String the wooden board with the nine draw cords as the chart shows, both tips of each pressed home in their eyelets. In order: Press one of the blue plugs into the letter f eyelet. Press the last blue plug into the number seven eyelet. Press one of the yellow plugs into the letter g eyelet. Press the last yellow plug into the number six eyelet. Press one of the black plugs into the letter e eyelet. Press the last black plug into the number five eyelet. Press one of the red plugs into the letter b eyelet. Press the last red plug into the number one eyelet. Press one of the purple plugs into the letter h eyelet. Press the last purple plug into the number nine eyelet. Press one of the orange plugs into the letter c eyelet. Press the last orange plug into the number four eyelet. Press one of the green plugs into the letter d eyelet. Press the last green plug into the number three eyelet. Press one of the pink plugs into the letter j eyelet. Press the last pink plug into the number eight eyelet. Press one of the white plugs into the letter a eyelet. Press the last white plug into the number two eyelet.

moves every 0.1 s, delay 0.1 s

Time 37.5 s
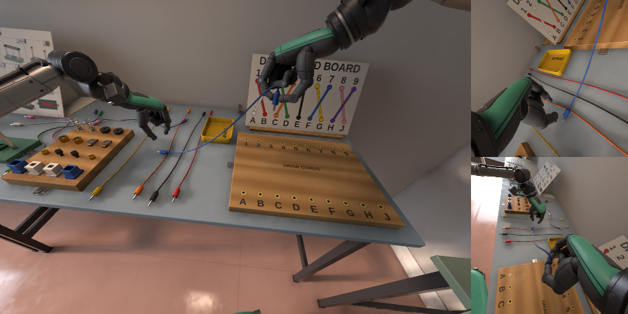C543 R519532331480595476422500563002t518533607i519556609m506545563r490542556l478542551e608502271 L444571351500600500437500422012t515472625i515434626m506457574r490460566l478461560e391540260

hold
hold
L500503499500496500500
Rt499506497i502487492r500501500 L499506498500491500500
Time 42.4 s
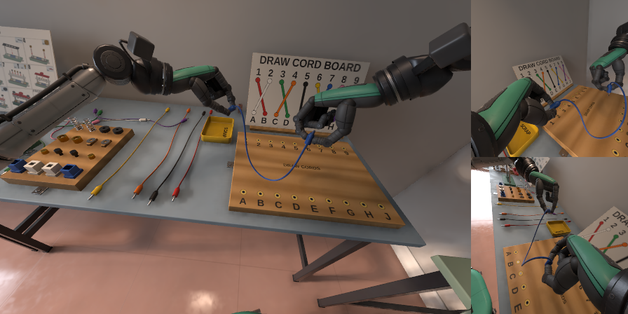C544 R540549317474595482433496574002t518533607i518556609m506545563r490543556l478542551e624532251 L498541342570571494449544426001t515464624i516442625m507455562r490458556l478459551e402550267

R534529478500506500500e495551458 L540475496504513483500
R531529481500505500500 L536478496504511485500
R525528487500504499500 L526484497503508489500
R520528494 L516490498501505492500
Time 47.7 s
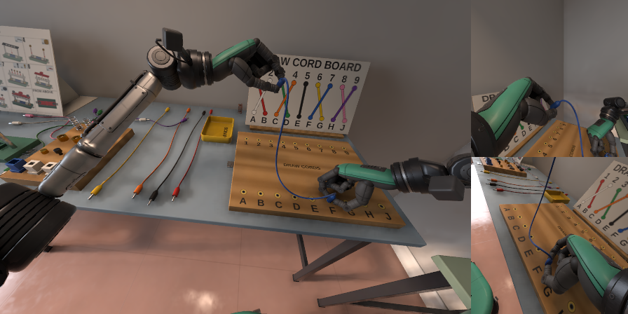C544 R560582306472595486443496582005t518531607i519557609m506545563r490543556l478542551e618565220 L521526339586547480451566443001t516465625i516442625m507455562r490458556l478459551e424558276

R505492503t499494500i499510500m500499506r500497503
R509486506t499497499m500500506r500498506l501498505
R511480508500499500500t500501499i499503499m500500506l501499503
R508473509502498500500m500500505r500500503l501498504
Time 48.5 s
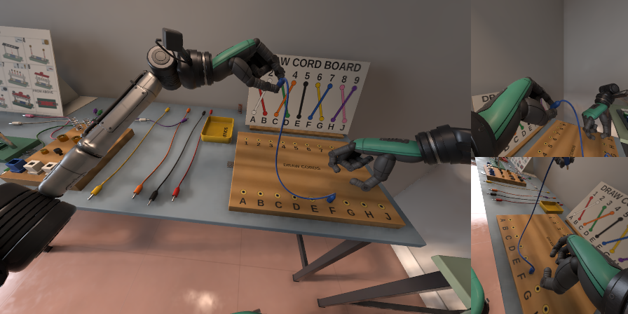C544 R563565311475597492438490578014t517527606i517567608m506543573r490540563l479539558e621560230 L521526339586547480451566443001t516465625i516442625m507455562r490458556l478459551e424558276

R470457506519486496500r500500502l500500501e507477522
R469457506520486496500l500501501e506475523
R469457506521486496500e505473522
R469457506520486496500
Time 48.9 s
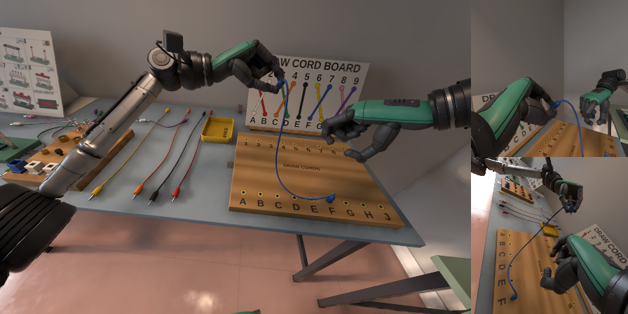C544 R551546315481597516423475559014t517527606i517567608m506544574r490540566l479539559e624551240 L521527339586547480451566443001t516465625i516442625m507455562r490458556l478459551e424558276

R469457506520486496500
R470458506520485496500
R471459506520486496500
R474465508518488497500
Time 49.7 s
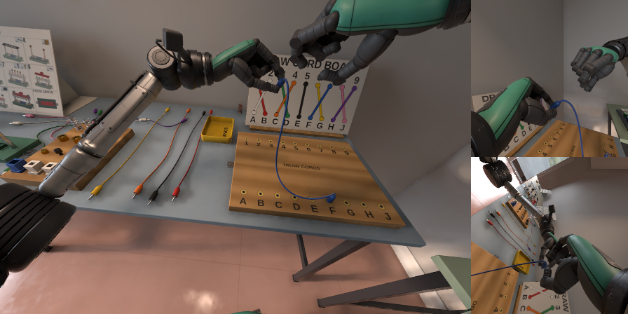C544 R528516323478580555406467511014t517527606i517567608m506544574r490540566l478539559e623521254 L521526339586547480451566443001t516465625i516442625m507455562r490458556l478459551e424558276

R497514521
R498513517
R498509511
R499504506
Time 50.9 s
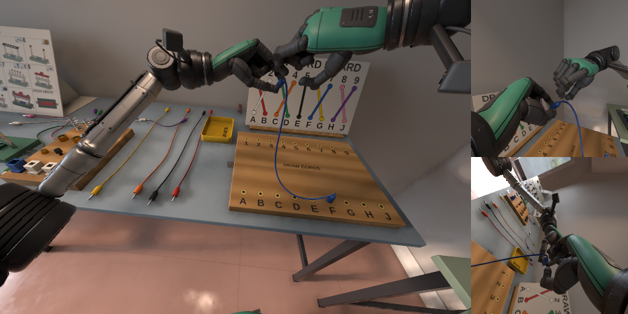C544 R525522333477579557406467508014t517527606i517567608m506544574r490540566l478539559e621518257 L521526339586547480451566443001t514465624i516442625m507455562r490458556l478459551e424558276

R494502504497506498500
R491503507495508497500
R490505508495510497500
R493506507497511502500
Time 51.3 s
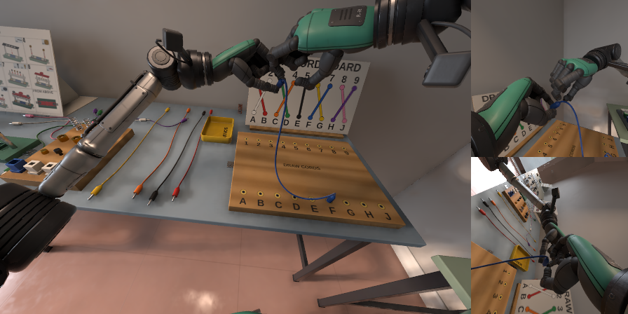C544 R523523335484582555406470517014t517527606i517567608m506544574r490540566l478539559e619512259 L521526339586547480451566443001t514465624i516442625m507455562r490458556l478459551e424558276

R496506505499510506500
R499505504500507507500
R500503502500505505500
R500501501500503503500
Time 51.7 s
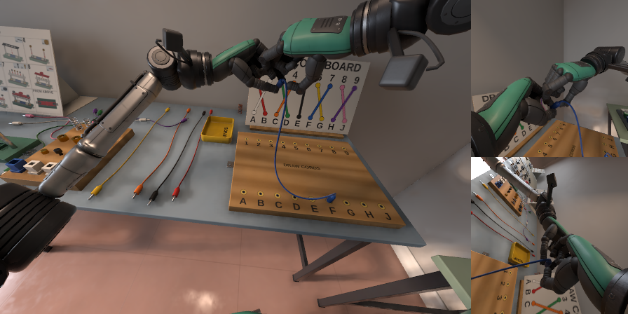C544 R521526338487583554411466531014t517527606i517567608m506544574r490540566l478539559e618510259 L521526339586547480451566443001t514465624i516442625m507455562r490458556l478459551e424558276

Lt503488496
R500500500
hold
Rt500505500i501495500
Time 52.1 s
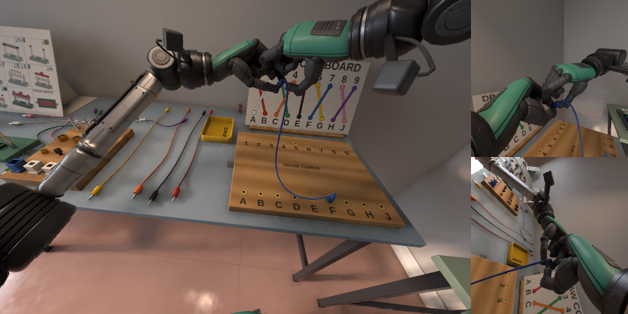C544 R521526338486583555413463533014t517527606i517567608m506544574r490540566l478539559e618510259 L521527339586547480451565443001t515464624i516442625m507455562r490458556l478459551e424558276

hold
Ri500495500
Ri500495500
Rt500501500i500495500
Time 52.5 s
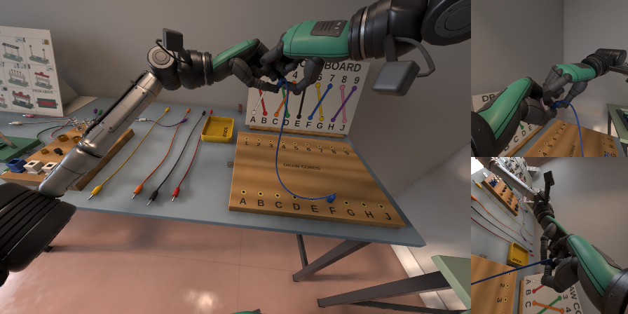C544 R521526338486583555413463533007t517531606i518562608m506544574r490540566l478539559e618510259 L521526339586547480451565443001t515464624i516442625m507455562r490458556l478459551e424558276

Rt500502500i501495500
Rt500498500i501495500
Rt500499500i500499500
Rt500504498i500497497m500500499r500500499l501500499
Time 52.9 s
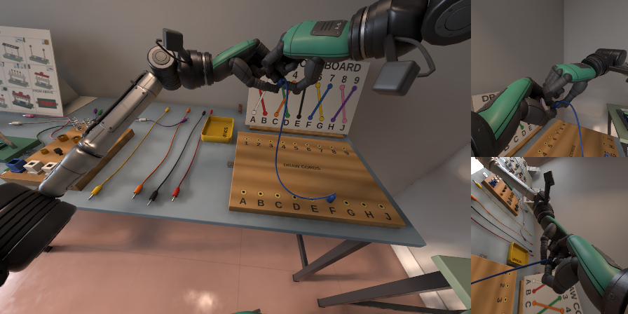C544 R521526338486583555413463533004t517532606i519557609m506544574r490540566l478539559e618511259 L521527339586547480451565443001t515464624i516442625m507455562r490458556l478459551e424558276

Rt501508497i501494496m500500497r500500497l501500497
Rt501510496i502492495
Rt501508496m500500497r500500497l500500497
Rt501509496i502490495m500500497r500500497
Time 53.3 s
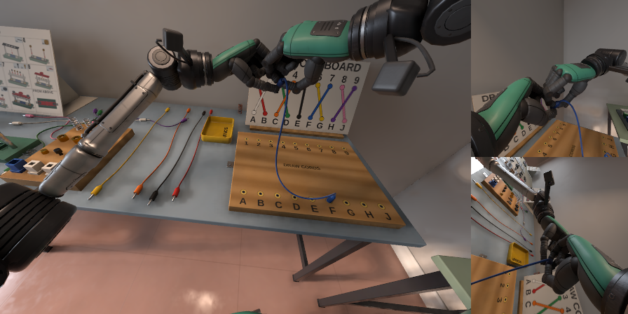C544 R521526338486583555413463533002t518533606i519557608m506544572r490540564l479539557e618510259 L521526339586547480451565443001t515464624i516442625m507455562r490458556l478459551e424558276

Rm500500497r500500497l501500498
Rm500500497r500500497l501501498
hold
Rm500500497r500501497l500500498
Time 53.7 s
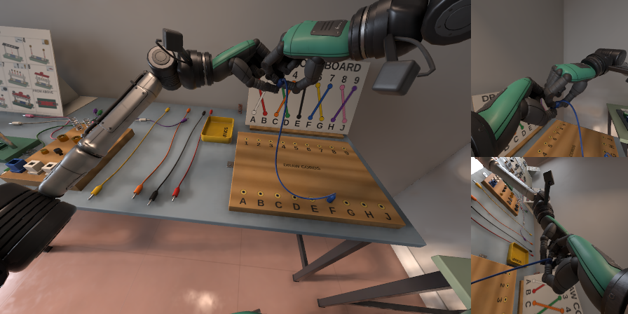C544 R521526338486583555413463533002t518534606i521557608m506544568r490540559l479540554e618510259 L521527339586547480451566443001t515465624i516442625m507455562r490458556l478459551e424558276

Lt501494498i501506498
Rm500500497l500501498 Lt500499500i500501500
Lt500501500i500499500
Rm500500497r500501499l500501499 Lt500501500i500498500
Lt501502500i500498500
Lt501502500i500497500
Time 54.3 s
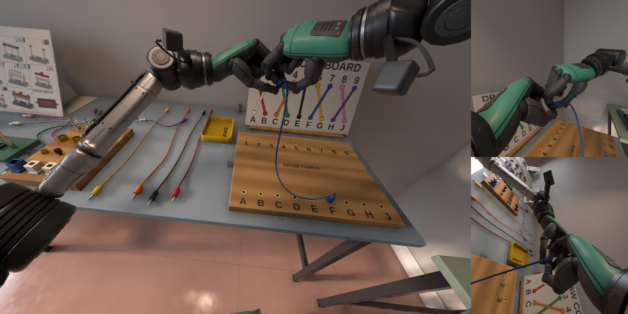C544 R521526338486583554413463533002t518534606i521557608m506544564r490541557l479541551e618510259 L521526339586547480451566443004t515467625i516441625m507455562r490458556l478459551e424558276

Rm500501500r499501499 Lt500505500i499495500m500501504r500500503l500501502
Lr500501504l501502505
Li499497500m500501508r501503504l500501504
Lm500500505r500501505
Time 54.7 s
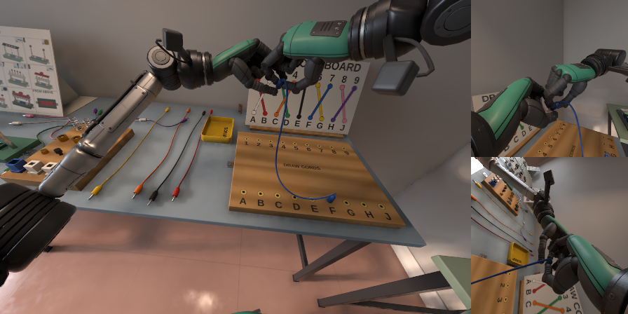C544 R521526338486583554413463533002t518534606i521557608m506545563r490542556l478541551e618510259 L521526339586547480451566443010t515471625i515436625m507456566r490458559l478460554e424558276

Lr500501505l500500502
Lm499500502r500500504
L500500500m499500502l501500502
L500501501m500500502r500500501
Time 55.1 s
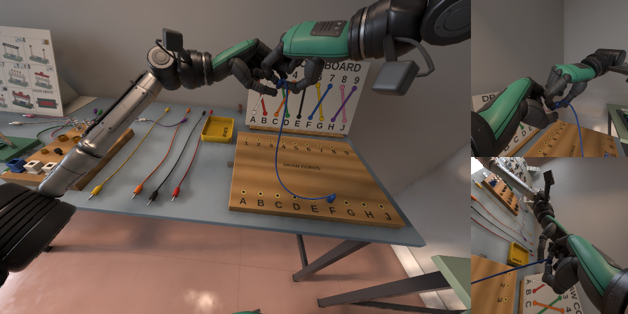C544 R521526338486583554413463533002t518534606i521557608m506545563r490542556l478541551e618510259 L521526339586547480451566443012t515472625i515434625m507456571r490460565l478460557e424558276

L500504504m500500502r500500501l500500502
L500508509m500500502
L498511514
L495511518l501501501
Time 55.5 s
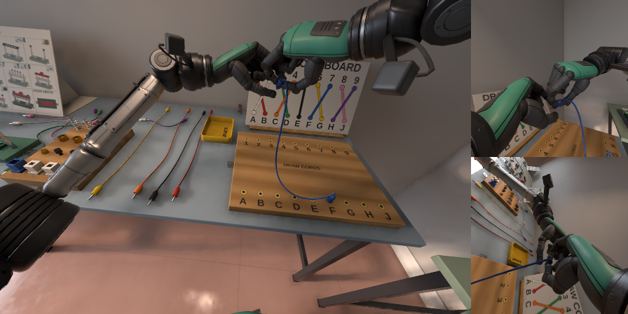C544 R521526338486583555413463533002t518534606i521557608m506545563r490542556l478541551e618510259 L521528341586547480451566443012t515472625i515434625m506457573r490460566l478460559e425558276

L492507517
L490502512
L492499506
hold
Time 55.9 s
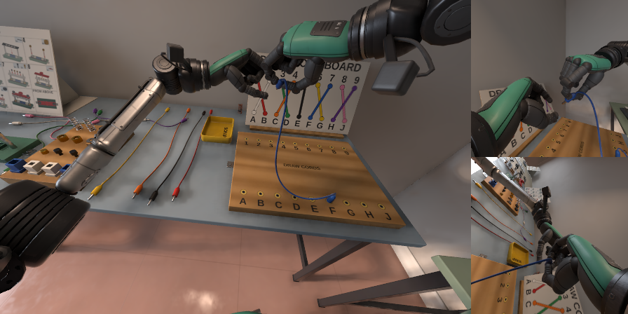C544 R521526338486583554413463533002t518534606i521557608m506545563r490542556l478541551e618510259 L518532348586547480451566443012t515472625i515434625m506457574r490460566l479461560e428558277

L499499500
Rt502508496r500501500
hold
L497498500
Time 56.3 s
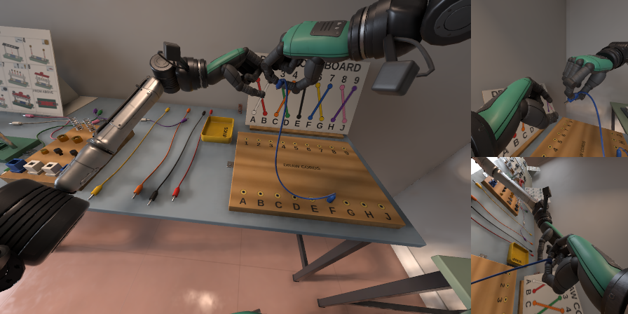C544 R521526338486583554413463533002t518534606i521557608m506545563r490542556l478541551e618510259 L517531349586547480451566443012t515472625i515434625m506457574r490460566l479461560e428557277

L492496502
R503502501499501501500 L485493502499499501500e489493499
R508505503496502501500 L478491500498496503500e480491497
R517511507492504502500 L473493497497492507500e469491492
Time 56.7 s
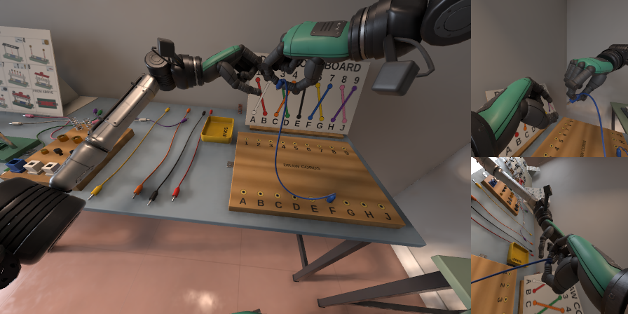C544 R522526338486583554413463534002t519534606i521557608m506545563r490543556l478541551e618511259 L513530349586547480451565442012t515472625i515434625m506457574r490460566l479461560e426556277

R527518512487506503500 L471497492496488512500
R535524516483508504500 L471501488494485516500
R540527517481509505500 L472504486493482518500
R543529518480510505500 L473506484492481519500
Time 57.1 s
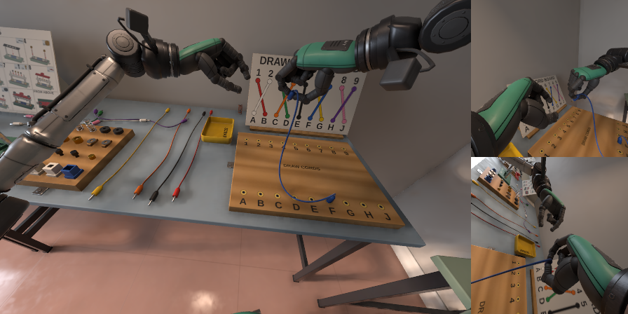C544 R532534343486591540418467547002t519534606i521557608m506545563r490543556l478541551e620516258 L501530347579560491452553430012t515472625i515434625m506457574r490460566l479461560e409551272

R544529519480510505500 L473506483492481519500
R544529519480510505500 L473506484492480519500
R543529519480510504500e497501508 L473507485492480519500
R542530519481510504500 L474506486492480519500
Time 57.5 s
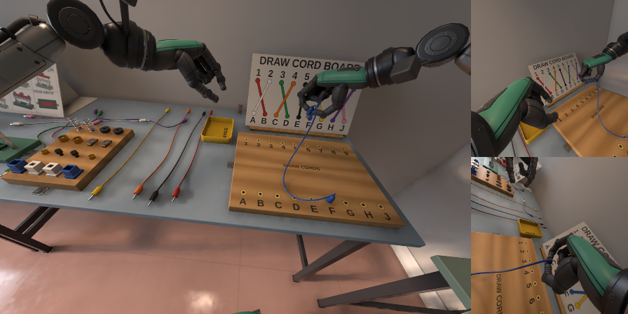C543 R551547350482597513429478567002t519534606i521557608m506545563r490543556l478541551e621519259 L488533341560580504464531412012t515472625i515434625m506457574r490460566l479461560e394537264

R541530518481509504500 L474507486492481520500
R538529516484508504500 L474507486492481520500
R531529514488506503500 L474507486492480519500e502475499
R522528511493504501500 L474508486491480519500e504477501
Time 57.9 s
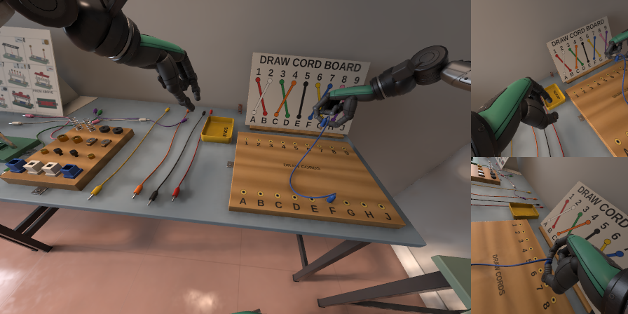C544 R568560357475596488440494580002t519534606i521557608m506545563r490543556l478541551e618517264 L475537335533594508485513402012t515472625i515434625m506457574r490460566l479461560e391527260

R514526508497502500500 L474509485491480518500e507479503
R509523505 L473511485492479515500
R506517504 L471512485494477511500
R504510502 L468515484496475507500
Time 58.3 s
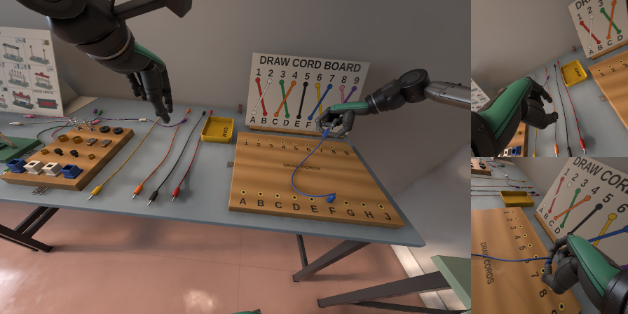C544 R575572361473595482443499582002t519534606i521557608m506545563r490543556l478541551e615518269 L462541328507600503515502401012t515472625i515434625m506457574r490460566l479461560e392519260

R501504501 L466517483497473503500
L465518482498472501500
L466520482498472501500e489500487
L466520483498472501500e490489484
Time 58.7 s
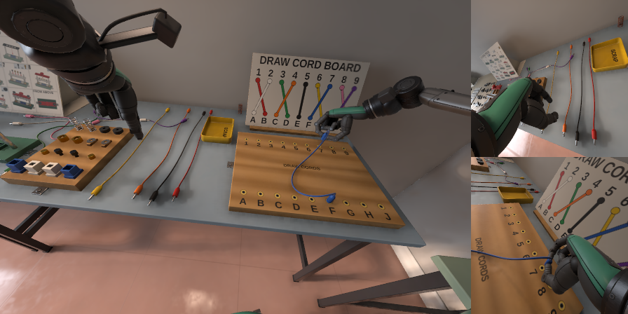C544 R576575362473595482443499582002t519534606i521557608m506545563r490543556l478541551e615519270 L447548321501600501553500415012t515472625i515434625m506457574r490460566l479461560e388520256

L465519483499472500500e491485482
L465518482499472500500e492483482
Re499498500 L465518482499472500500e494484483
L466518483499472500500e495488485
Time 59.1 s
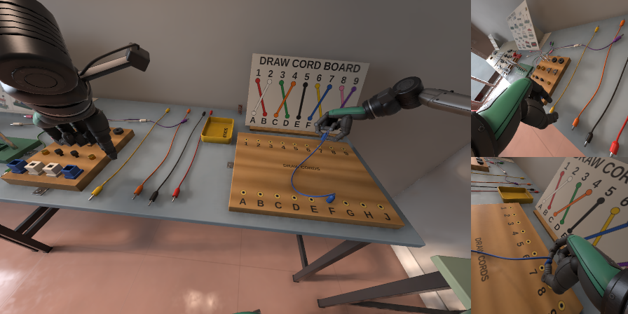C543 R576575362473595483443499582002t519534606i521557608m506545563r490543556l478541551e615519270 L431557314500600501583500444012t515472625i515434625m506457574r490460566l479461560e384515248

L467520484499473500500e495493487
L472519487499477500500e497493490
L479518490499483500500e498497494
Re501503500 L487516493499490500500e498502497
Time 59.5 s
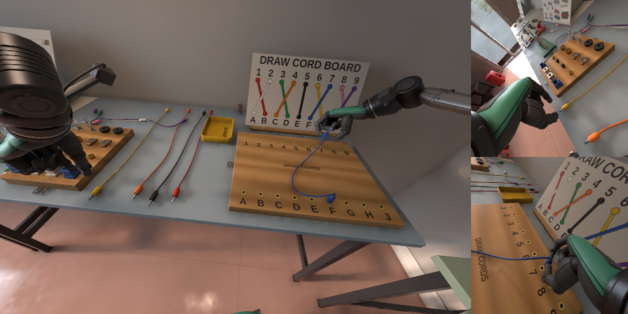C544 R576575362473595483443499582002t519534606i521557608m506545563r490543556l478541551e615518270 L417565306500600500598500480012t515472625i515434625m506457574r490460566l479461560e382510242

L494512497500495500500
L498507499
L500503500
hold
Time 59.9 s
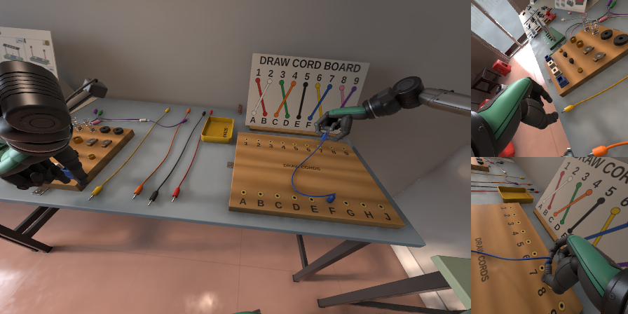C544 R576575362473595483443499582002t519534606i521557608m506545563r490543556l478541551e615519270 L414571305500600500600500490012t515472625i515434625m506457574r490460566l479461560e381512241

hold
hold
R500500498t502510495i500489493
R499501497501500501500
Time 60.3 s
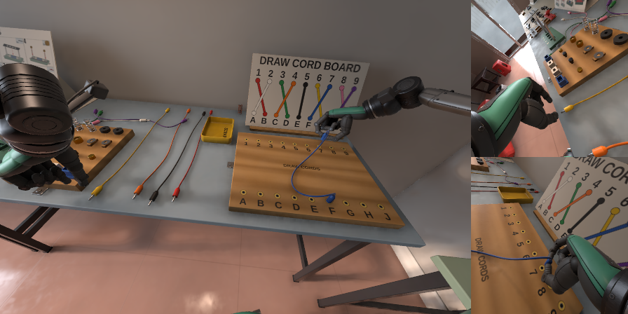C544 R576575362473595483443499582002t519534606i520557608m506545563r490543556l478541551e615519270 L414571305500600500600500490012t515472625i515434625m506457574r490460566l479461560e381512241

R498502497
R498503497
R499504498
R500504499
